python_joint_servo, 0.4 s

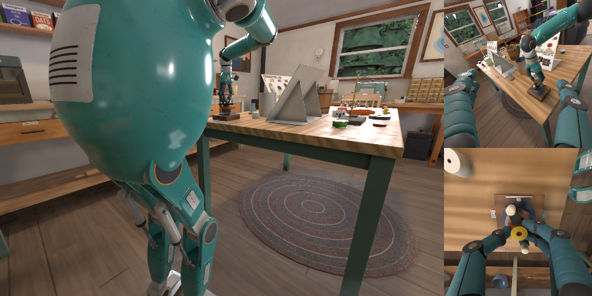R joints 103 23 -79 67 -90 84 74, 534 37 887, 1 0 -100, -99 15 -1, 16, tips 0 -17 145, 12 15 146, -12 17 146. L joints 19 55 37 132 -80 67 -123, 418 260 1142, 63 -73 -25, -76 -54 -35, 126, tips 0 75 145, 12 -74 147, -12 -74 147. Torso joints 452. Base. Camera -418 -471 936, 83 47 -29, 49 -87 -2
right.servo_j([1.801, 0.407, -1.385, 1.166, -1.562, 1.460, 1.283])
right.gripper.move(0.016)
right.move_thumb(0.000, -0.017, 0.145)
right.move_index(0.012, 0.015, 0.146)
right.move_middle(-0.012, 0.017, 0.146)
left.servo_j([0.333, 0.951, 0.642, 2.312, -1.401, 1.172, -2.139])
left.gripper.move(0.126)
left.move_thumb(0.000, 0.075, 0.145)
left.move_index(0.012, -0.074, 0.147)
left.move_middle(-0.012, -0.074, 0.147)
torso.move(0.452)
base.move(0.000, 0.000, 0.000)

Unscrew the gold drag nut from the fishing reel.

right.servo_j([1.799, 0.403, -1.380, 1.157, -1.559, 1.464, 0.417])
right.gripper.move(0.001)
right.move_thumb(0.000, -0.006, 0.140)
right.move_index(0.012, 0.006, 0.143)
right.move_middle(-0.012, 0.009, 0.143)
left.servo_j([0.333, 0.952, 0.642, 2.313, -1.401, 1.172, -2.138])
